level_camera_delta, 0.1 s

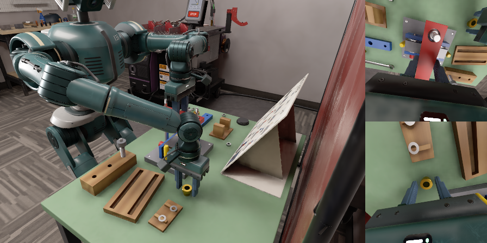R 18 497 490, 0 100 0, -84 0 54, 44. L -4 354 685, 0 100 0, -54 0 -84, 38. Base. Camera 522, 1 49 87, 100 -1 0

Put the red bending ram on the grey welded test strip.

R500500500500500500500 L499509500500500500490 B500500500
